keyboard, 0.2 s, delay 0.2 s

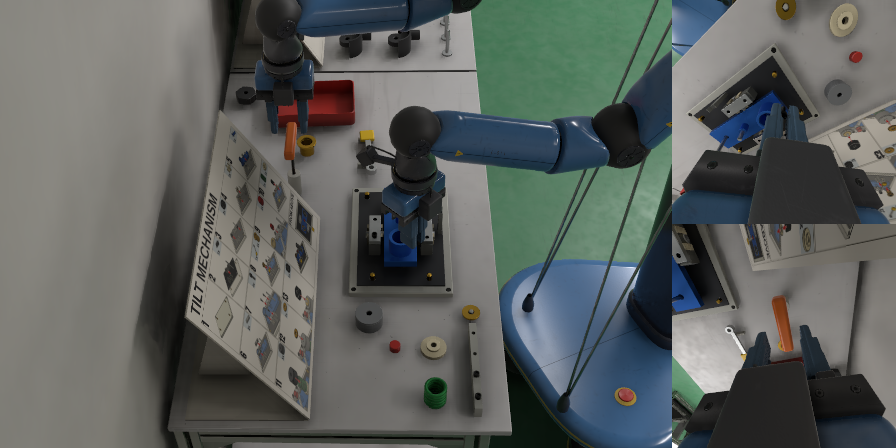R -126 1118 1266, 0 100 0, -100 0 3, 40. L 78 1161 1034, 0 100 -1, -73 0 -68, 9. Base. Camera 1286, -3 74 68, 100 4 0

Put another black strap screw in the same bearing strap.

L> a21 f13 w38 q9 x9
